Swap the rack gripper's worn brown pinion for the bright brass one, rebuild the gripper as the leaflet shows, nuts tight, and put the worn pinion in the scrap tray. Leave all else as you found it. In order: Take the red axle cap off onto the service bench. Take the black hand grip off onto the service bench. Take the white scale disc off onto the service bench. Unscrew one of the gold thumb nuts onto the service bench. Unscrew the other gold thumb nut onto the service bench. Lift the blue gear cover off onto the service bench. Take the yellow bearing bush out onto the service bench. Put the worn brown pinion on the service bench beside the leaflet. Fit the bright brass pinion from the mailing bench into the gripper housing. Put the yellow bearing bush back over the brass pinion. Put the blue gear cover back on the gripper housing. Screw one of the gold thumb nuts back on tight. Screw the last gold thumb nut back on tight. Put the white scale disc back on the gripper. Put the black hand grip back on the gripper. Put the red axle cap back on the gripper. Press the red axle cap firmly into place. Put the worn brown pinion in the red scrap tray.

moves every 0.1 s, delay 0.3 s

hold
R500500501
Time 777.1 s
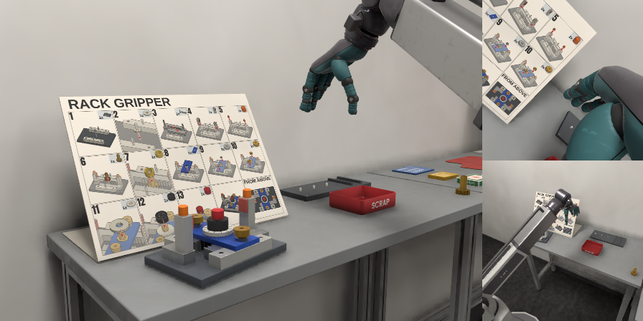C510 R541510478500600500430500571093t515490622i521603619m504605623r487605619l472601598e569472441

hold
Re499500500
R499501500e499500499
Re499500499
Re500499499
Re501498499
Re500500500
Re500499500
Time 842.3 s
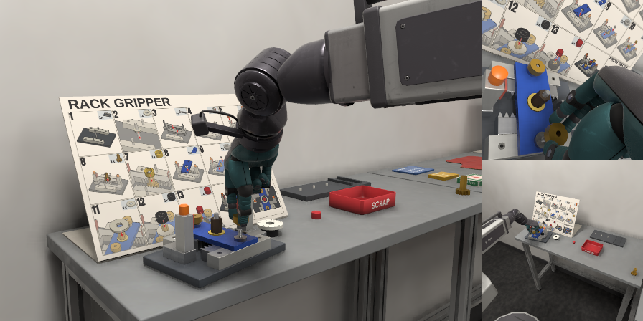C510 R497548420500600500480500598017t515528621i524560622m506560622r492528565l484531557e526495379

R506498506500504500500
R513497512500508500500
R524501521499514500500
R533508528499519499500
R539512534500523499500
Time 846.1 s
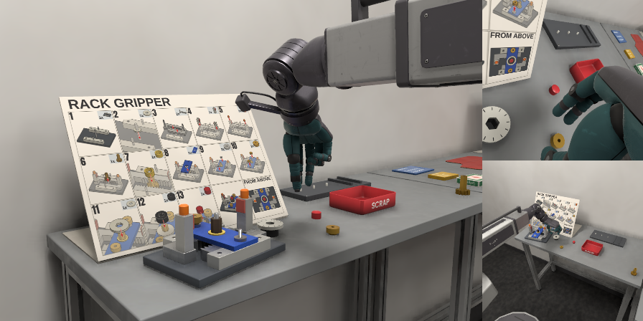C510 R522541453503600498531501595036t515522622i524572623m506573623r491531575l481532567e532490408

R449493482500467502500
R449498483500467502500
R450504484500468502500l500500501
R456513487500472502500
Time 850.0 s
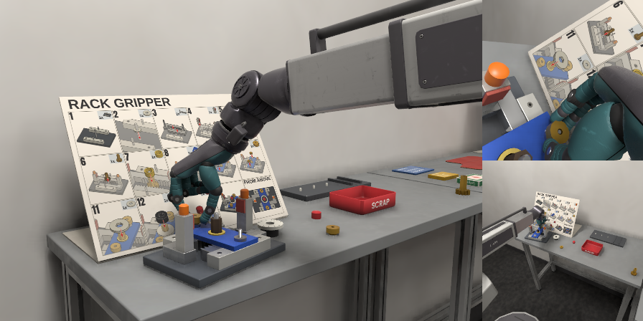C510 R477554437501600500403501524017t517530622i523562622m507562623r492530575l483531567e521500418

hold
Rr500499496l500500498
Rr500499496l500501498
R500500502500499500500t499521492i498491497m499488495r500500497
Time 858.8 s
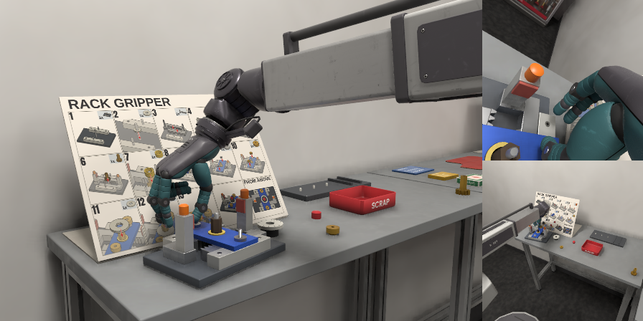C510 R474552432500600500409500459032t521528621i524574623m506574623r491531578l481532570e513499428

R486500506t494501500
R485501499t495504500
R487501492t498507499
R492500488t501507499
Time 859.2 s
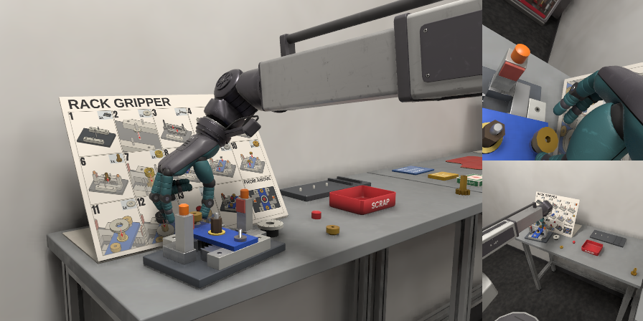C510 R472552438500600500409500459046t517513623i524574623m506574623r491531578l481532570e512499433

R498500485t504507499
R505500484t507505500
R512500488t508501501
R516500495t506497501
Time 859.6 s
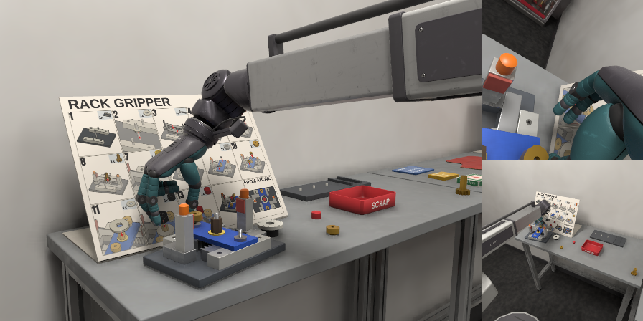C510 R467553435500600500409500458039t508520621i524574623m506574623r491531578l481532570e507499432

R516501503t504495501
R513501509t501493501
R508500514t499493501
R504500515t496494501
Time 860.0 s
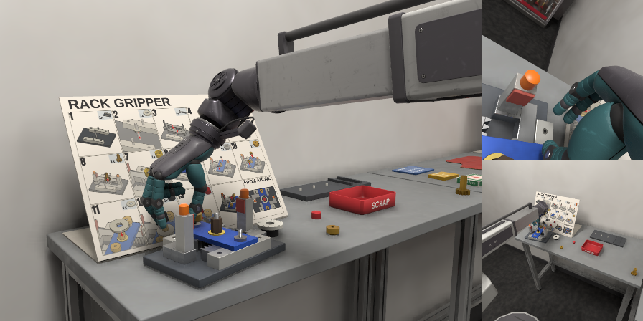C510 R472552430500600500409500459032t518527621i524574623m506574623r491531578l481532570e511499427

R501500511t495497501
Rt495501500
Rt496502500
Rt497504499
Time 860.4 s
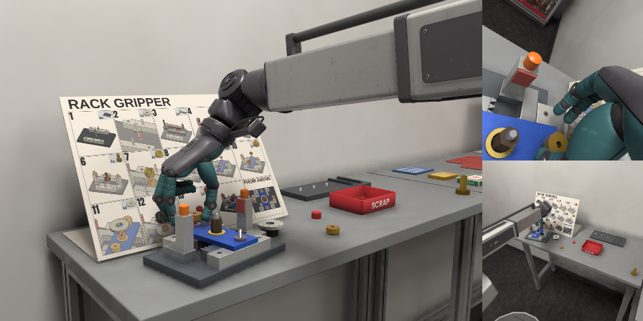C510 R475553435500600500409500459042t518517622i524574623m506574623r491531578l481532570e514499431

hold
Rt499505499
Rt500506499
Rt500506499
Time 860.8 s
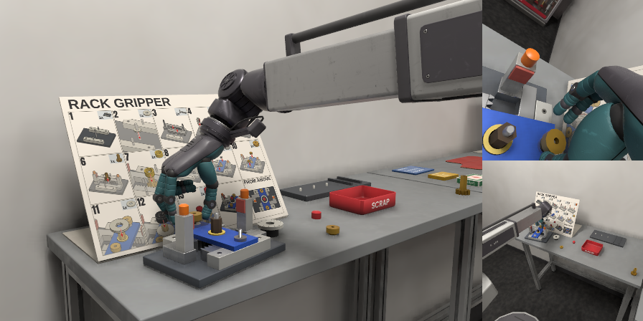C510 R475553436500600500409500459042t514517623i524574623m506574623r491531578l481532570e514499432

R502500502t501502500i500498501m500496500
R507500504i500497501m500495500
R509500505500499500500t501501500i500496500m500495500
Ri500493500m500495500
R502501502500499500500i500491500m500495500
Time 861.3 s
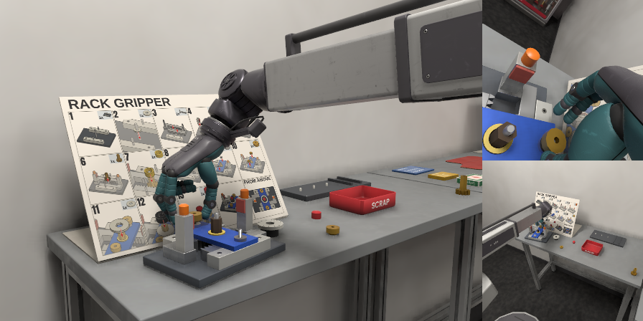C510 R475553436500600500409500459041t514518622i524574623m506573623r491531578l481532570e514499432

R500501501m500495500
R500500501499498500500i500492499m500495500
R500500500499496500500i500494499m500495500
R500500500500489500500i500499500m500495500
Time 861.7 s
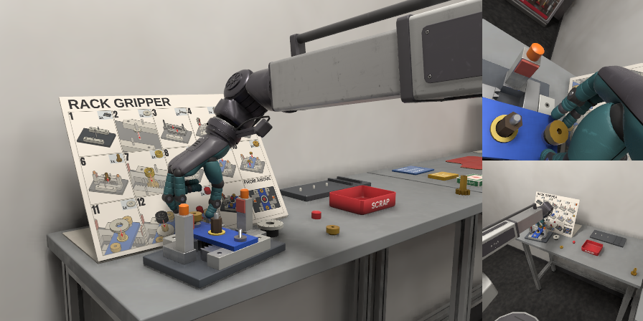C510 R477553437500600500409500458032t515519622i524567623m506566623r491531578l481532570e516500433

R500500500500479500500t501504499i499498499m500499499l501500500
R501500501500472500500t501510498i499496499m500497498r500499498l501500499
R501500502500470500500t501515497i498493498m500494497r500499496l502499496
R500500501500469500500t501516496i498491498m499492497r500499496
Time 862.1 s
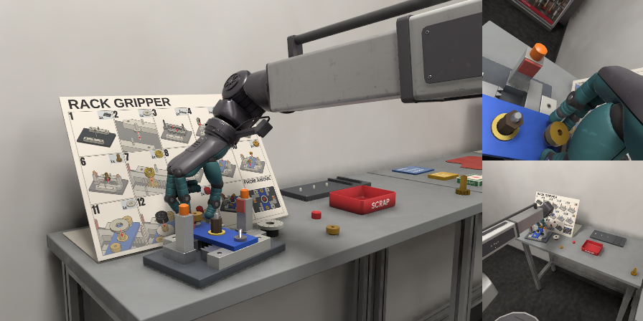C510 R477553437500600499411499453027t515519622i525561623m506562623r491531578l481532570e515500435

R500499501500469499500r500499496l502499496
R500499501500469499500i499490497m499491496r500499496l502499496
R500500501500469500500t501513496r500499496l501499496
R500499502499475500500r500499496l501499496
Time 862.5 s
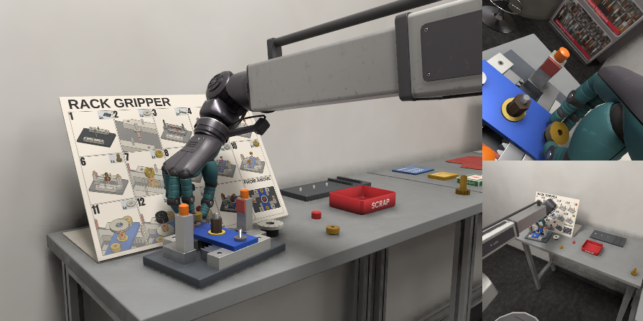C510 R477553437499600500441500419019t516527621i524560622m506561623r492531575l483531567e506500442

R499498502499487499500m500492497r500499496l501500497
R499497501r500499496l501500497
R500495501r500499496
R500494501
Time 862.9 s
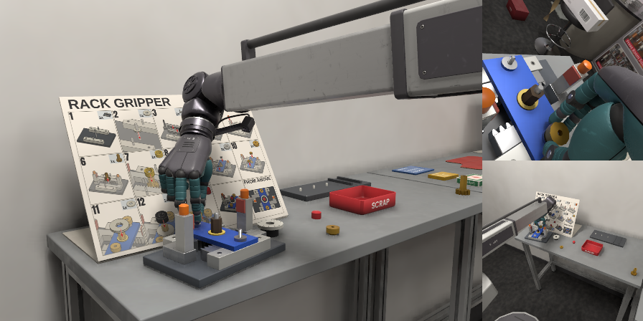C510 R477553437499600500475500403018t516527621i524559622m506560622r492529572l483530563e496500446

R500493501r500500496l500501499
R500492501
R500492501t500510497i498493498m500493497l500501499
R500494501t500508498i498495499m500494498r500500497
